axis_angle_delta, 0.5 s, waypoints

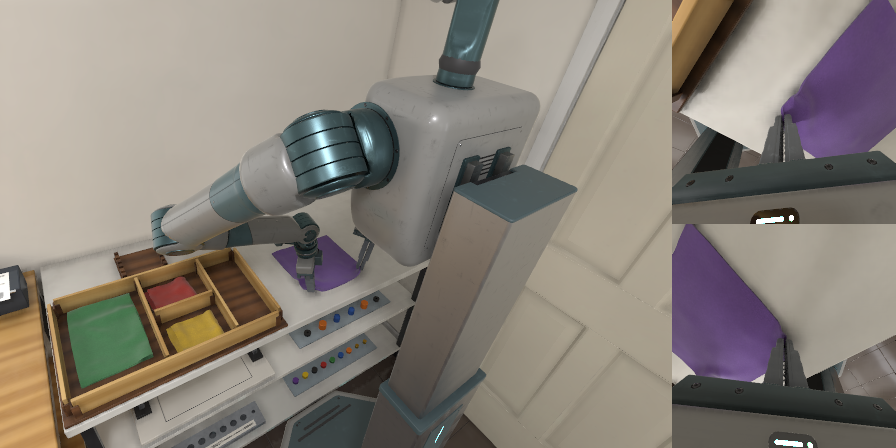R 362 -208 14, 2 20 -98, -76 -64 -14, 3. L 362 4 11, 1 -20 -98, 75 -65 14, 4. Base. Camera -319 550 855, 62 -56 -56, -60 -79 12

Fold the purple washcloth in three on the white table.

right position: 1.4 -0.4 2.7; rotation: 0.67 0.25 -0.70 19.4; gripper: 0.5
left position: 1.4 0.2 2.5; rotation: -0.66 0.28 0.70 19.4; gripper: 0.6
base: 0.0 0.0 0.0
